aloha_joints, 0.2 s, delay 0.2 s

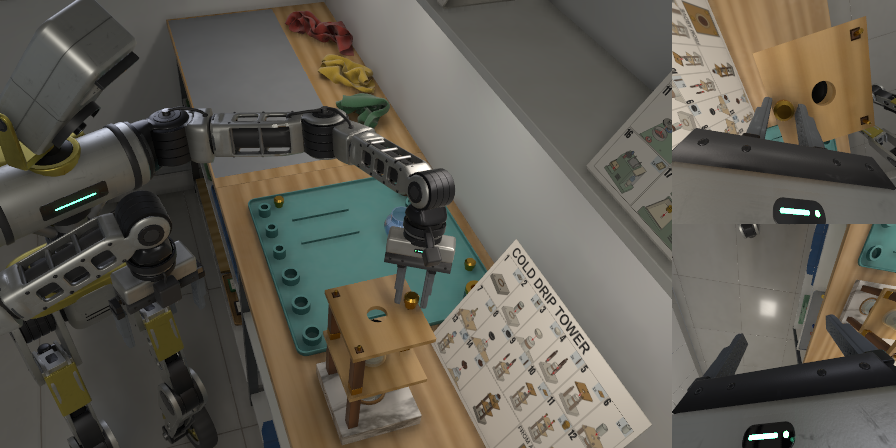R joints 105 11 -75 86 -76 108 -100, 403 4 361, 0 0 -100, 0 100 0, 110. L joints 98 52 -84 59 99 -91 137, 565 383 289, 17 -22 -96, -78 -63 0, 34. Torso joints 442. Base. Camera 1059 -234 1205, -54 48 -69, 63 77 4
[1.709, 0.904, -1.467, 1.025, 1.734, -1.591, 2.398, 0.31, 1.827, 0.190, -1.309, 1.507, -1.328, 1.889, -1.753, 1.00, 0.442, 0.000, 0.000, 0.000]

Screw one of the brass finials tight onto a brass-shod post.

[1.764, 0.739, -1.553, 0.873, 1.614, -1.749, 2.397, 0.31, 1.827, 0.190, -1.309, 1.507, -1.327, 1.888, -1.752, 1.00, 0.442, 0.000, 0.000, 0.000]
